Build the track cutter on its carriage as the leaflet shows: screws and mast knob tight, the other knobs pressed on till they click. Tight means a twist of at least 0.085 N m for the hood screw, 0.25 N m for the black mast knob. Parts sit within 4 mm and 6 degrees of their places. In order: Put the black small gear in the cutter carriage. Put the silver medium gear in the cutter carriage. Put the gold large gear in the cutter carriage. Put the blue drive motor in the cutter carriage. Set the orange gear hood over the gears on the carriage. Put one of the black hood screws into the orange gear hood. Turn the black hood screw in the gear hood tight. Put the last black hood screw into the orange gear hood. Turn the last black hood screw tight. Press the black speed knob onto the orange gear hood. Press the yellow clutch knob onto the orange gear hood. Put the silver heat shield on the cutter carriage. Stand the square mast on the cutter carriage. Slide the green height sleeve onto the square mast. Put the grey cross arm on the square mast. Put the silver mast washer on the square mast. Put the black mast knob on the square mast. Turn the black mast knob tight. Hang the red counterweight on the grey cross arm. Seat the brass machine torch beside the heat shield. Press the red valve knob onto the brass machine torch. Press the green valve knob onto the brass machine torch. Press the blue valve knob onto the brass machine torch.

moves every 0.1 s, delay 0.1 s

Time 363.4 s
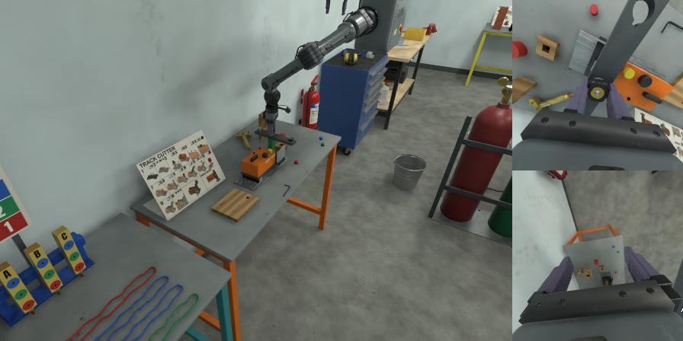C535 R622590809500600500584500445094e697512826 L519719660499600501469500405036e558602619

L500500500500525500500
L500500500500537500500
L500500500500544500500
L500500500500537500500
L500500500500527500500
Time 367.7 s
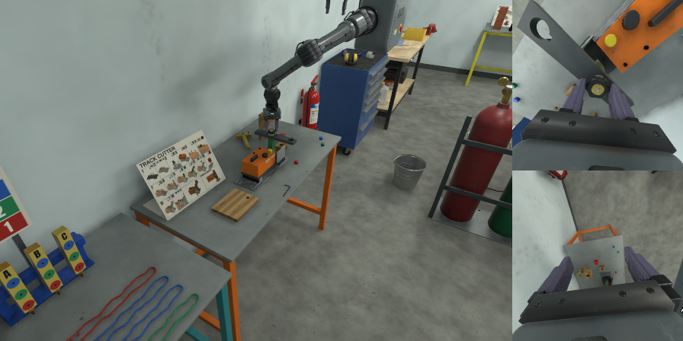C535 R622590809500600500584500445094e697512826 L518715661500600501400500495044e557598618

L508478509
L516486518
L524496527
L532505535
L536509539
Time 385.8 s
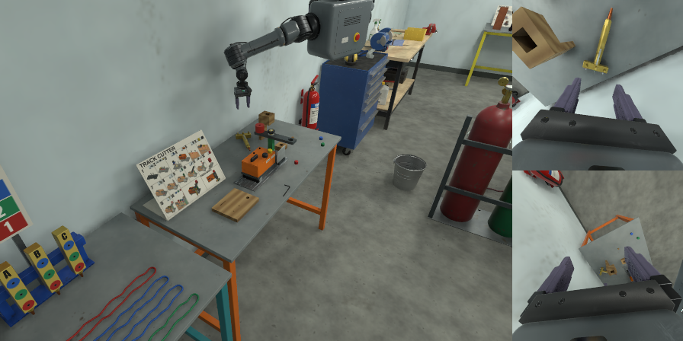C535 R594598816500600500563500422094e672520809 L476712732500600501406500466060e473612665

L500524500500502500500
L501535499500503500500
L501546499500503500500
L500551499500504500500
L500550499500504500500
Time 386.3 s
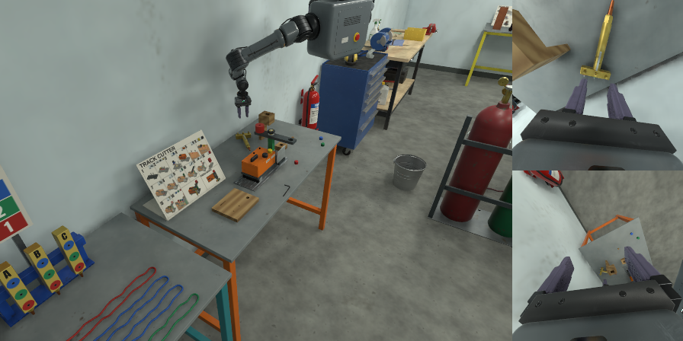C535 R594598816500600500563500422094e672520809 L476731732500600501404500471039e475620669

L500547499500503500500
L500540500501502501500e508518514
L500532500e506513512
L500522500500501500500
L500515500
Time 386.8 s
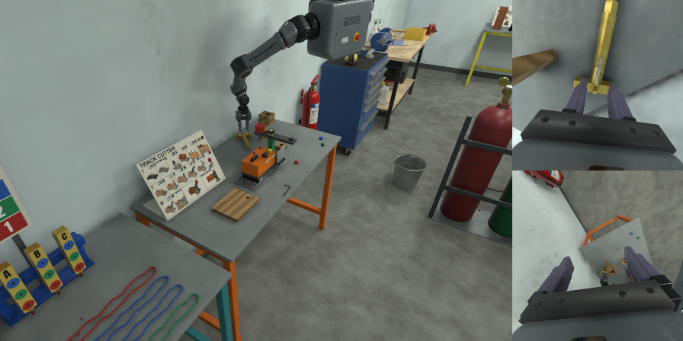C535 R594598816500600500563499422094e672520809 L476754732500600501403500476039e480632678

L500509500
L500506499
hold
hold
hold
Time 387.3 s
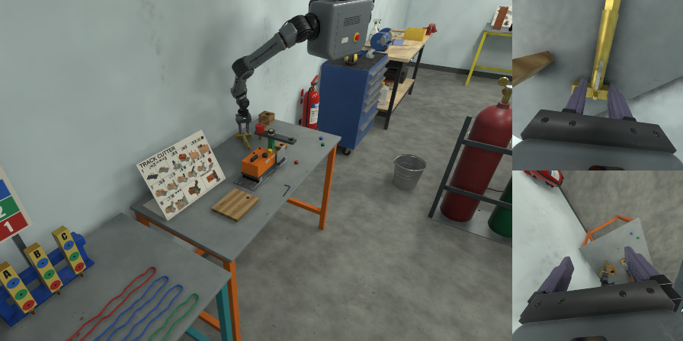C535 R594598816500600500563500422094e672520809 L476757732500600501403501476039e481634679

hold
hold
hold
L501500500
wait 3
L500503501
L500508501
L500514500
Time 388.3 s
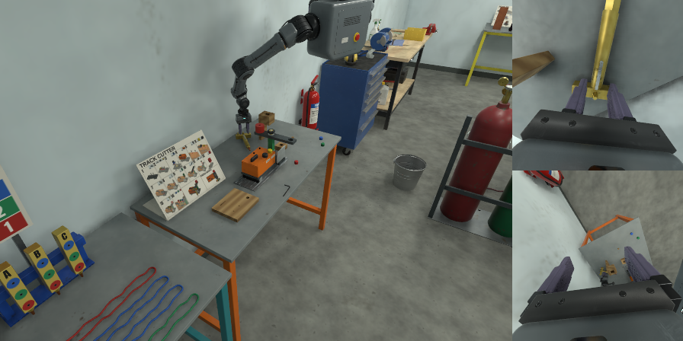C535 R594598816500600500563500422094e672520809 L476757732500600501403500476039e481634679

L500519499
L501521499500499500500
L500519500
L499514500
L500508500
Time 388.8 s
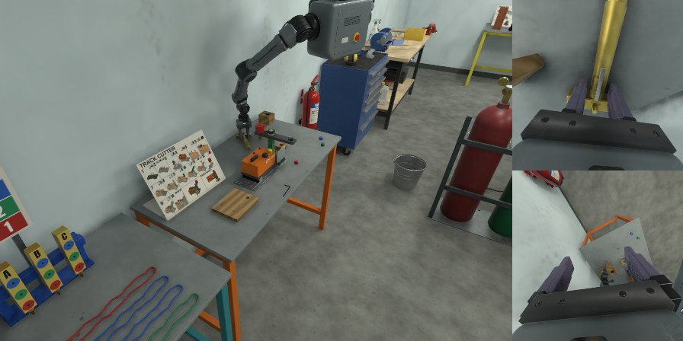C535 R594598816500600500563499422094e672520809 L476767732500600501403501475039e485640684

L500504500
L500501500
hold
L500500500501500501461
hold
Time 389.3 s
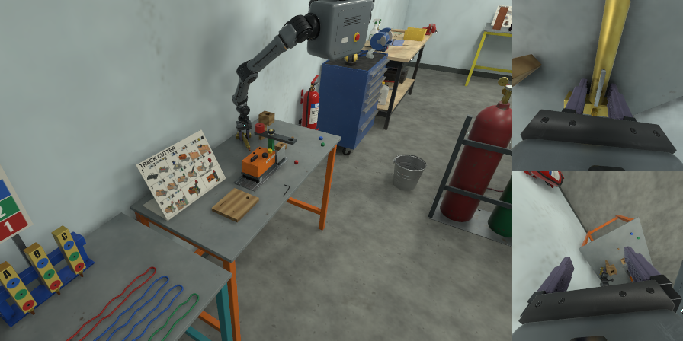C535 R594598816500600500563500422094e672520809 L476769732500600501403500475039e487641685

L500500500500500500500
hold
hold
hold
hold
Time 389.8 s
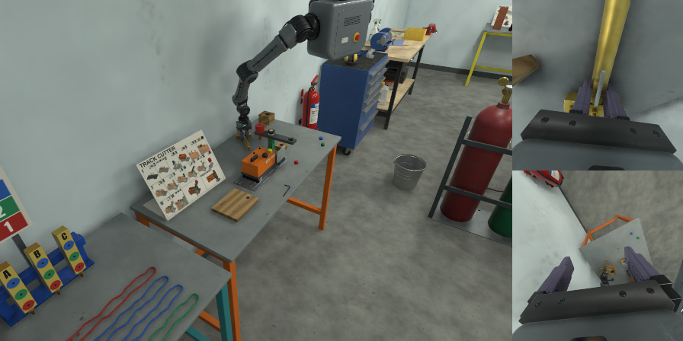C535 R594598816500600500563500422094e672520809 L476769732500600501403500475026e486641685

hold
L500495500
L500489500
L499477501
L497466501
L498456500
L499453499e484474484
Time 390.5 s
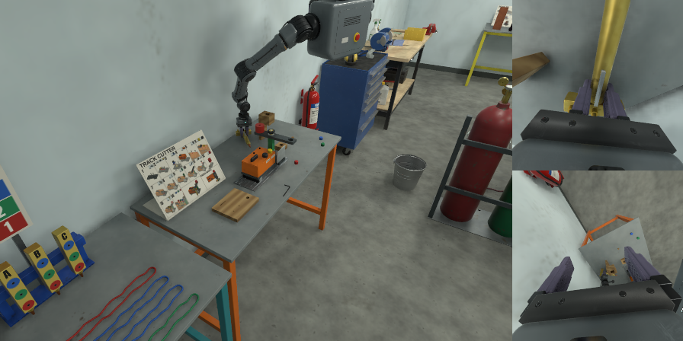C535 R594598816500600500563499422094e672520809 L477761732500600502403500475026e483636680

L498453500
L498454501
L499454500
L501454501
L506458503
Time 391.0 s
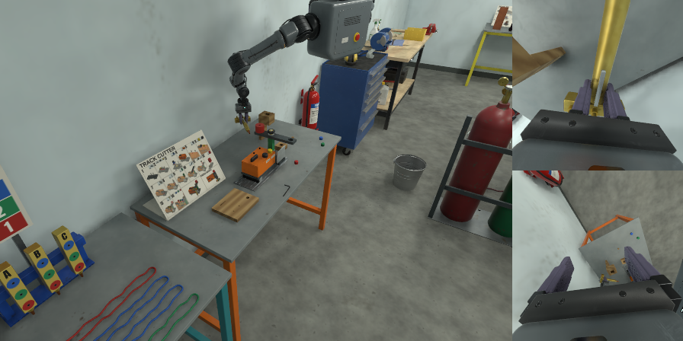C535 R594598816500600500563499422094e672520809 L476736732500600502403500475026e476623670

L515464506
L528472510
L538479512e498500511
L547484515e499506519
L549487516e501511522
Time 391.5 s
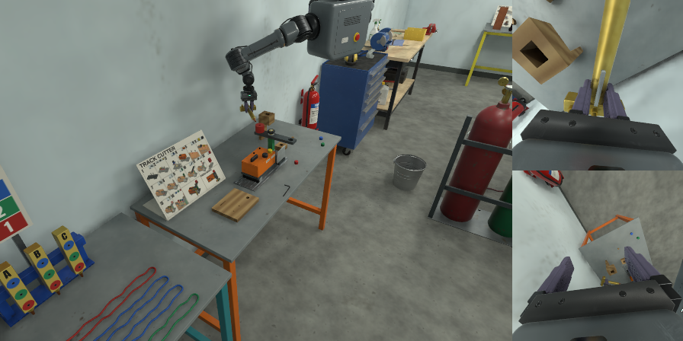C535 R594598816500600500563499422094e672520809 L488719735499600502403500475026e474618669

L547489515e503513525
L540490512e501508526
L527492508e499501522
L515493505e499498515
L506495502e499498507
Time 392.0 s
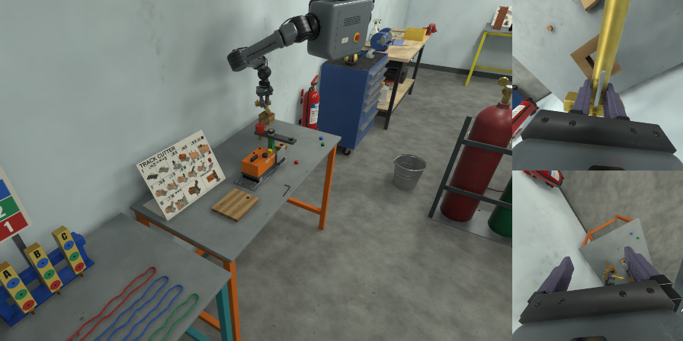C535 R595598816501600500563499422094e672520809 L511715742499600502403500475026e475623682

Le500499503
L500498500
hold
hold
hold
B498499503
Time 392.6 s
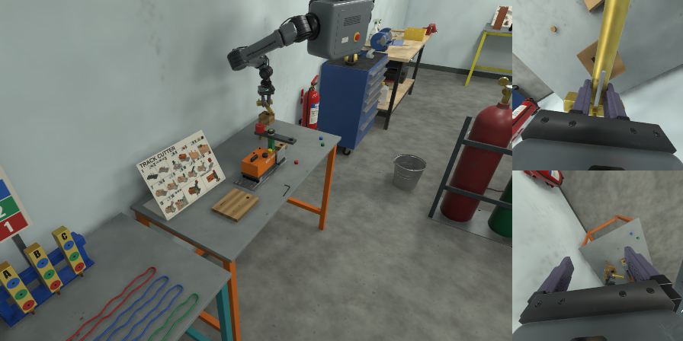C535 R594598816500600500563499422094e672520809 L512714742500600502403500475026e475623683

B492496513
B483491527
B474487540
B467483551
B462480561
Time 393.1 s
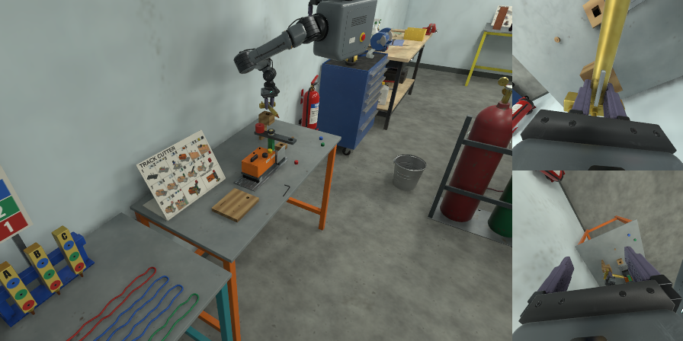C535 R594598810501600500570499429094e671520811 L519714730500600502406500466026e485623671

B458477568
B455476572
B455476573
L500497500 B456476572
B458477567
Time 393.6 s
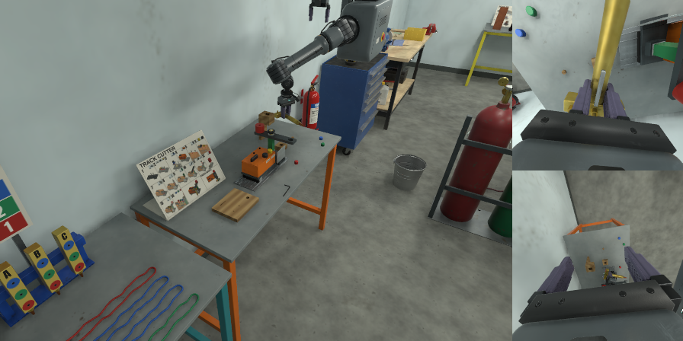C535 R595598793501600500588499452094e669520816 L547714694499600501420500440026e535623626

B462480560
B469484551
B476487540
B484492526
B492496512
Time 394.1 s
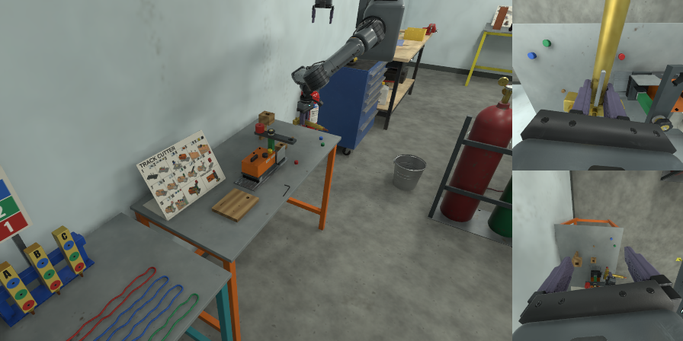C535 R598598784501600500595499468094e667520819 L568714679499600501431500427026e565623609

hold
hold
hold
hold
hold
L500496500
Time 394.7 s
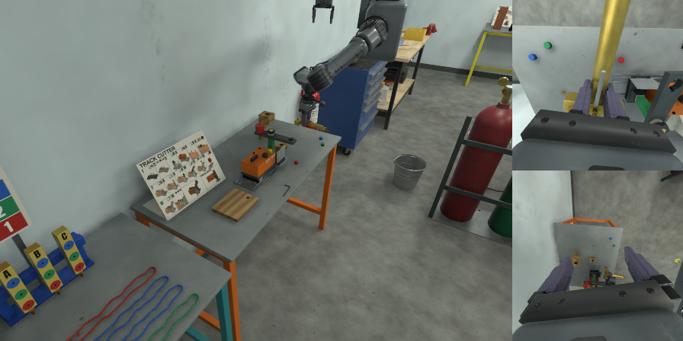C535 R598598784501600500595499469094e667520820 L569714678499600501432500427026e569623608

L499494500e496494501
L499492500e495492501
L499489499500500500500e496491498
L498486497503502501500e501487488
L494482494508504503500e512483472
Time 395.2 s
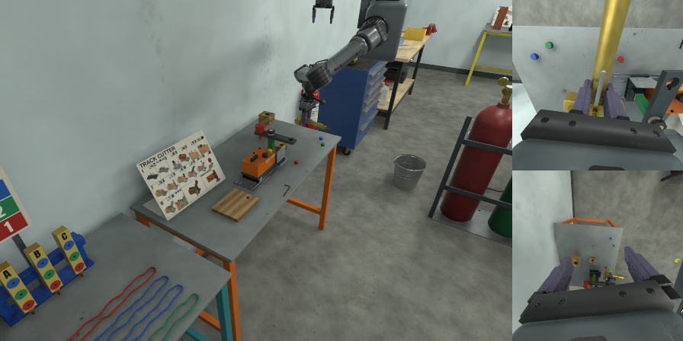C535 R598598784501600500595499469094e667520820 L569711678498600502432501427026e568620608

L489479488517507506500e532473447
L485476483524511509500
L482472479529513512500
L479470478531514513500
L478468476533514514500
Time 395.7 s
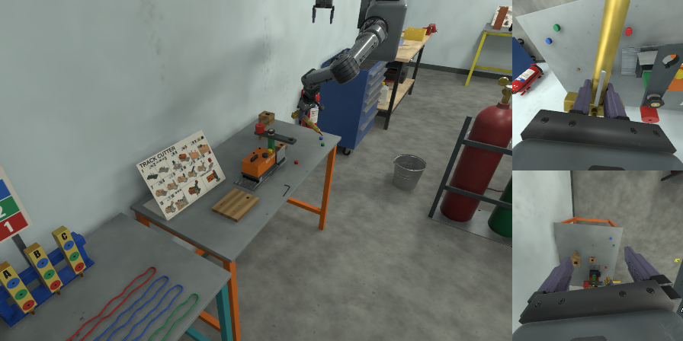C535 R598598784500600500595499469094e667520820 L562700671488589543418516445026e588604581

L477465474535515515500
L477463472535515516500
L477462471536515517500
L480465472535515516500
L483469473532515514500
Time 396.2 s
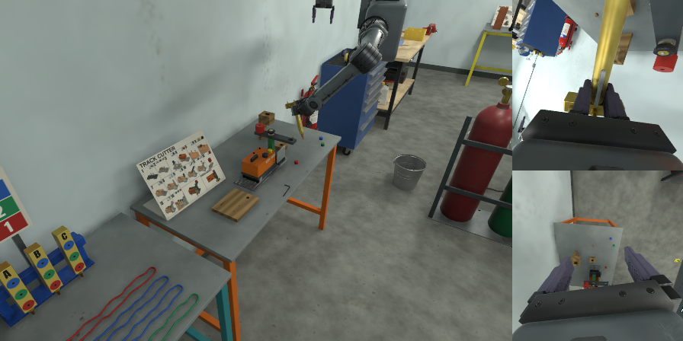C535 R598598784500600500595499469094e667520820 L549680655491532594402513486026e603593571

L487477478526513512500
L491489484519509509500
L496500490512506505500
L499508496506503502500
L499510500
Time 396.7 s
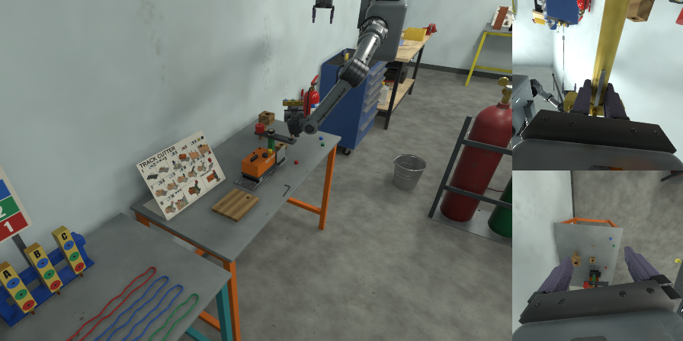C535 R598598784501600500595500469094e667520820 L545675647504502600400500504026e597607576

L499508501
L499503501
hold
hold
hold
L499498500501500500500
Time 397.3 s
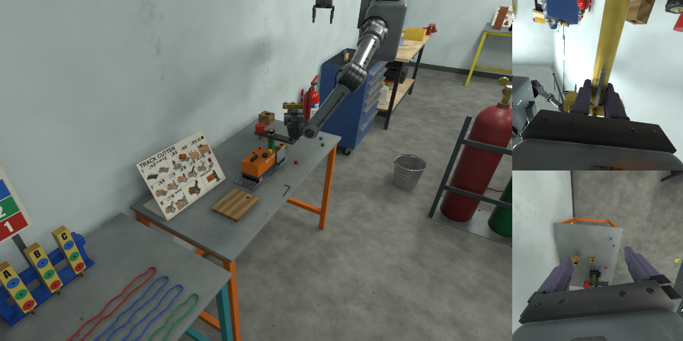C535 R598598784501600500595499469094e667520820 L545679647504501600400500504026e596612578

hold
L500498500
L501498499501500501500
hold
L502499498501500502500
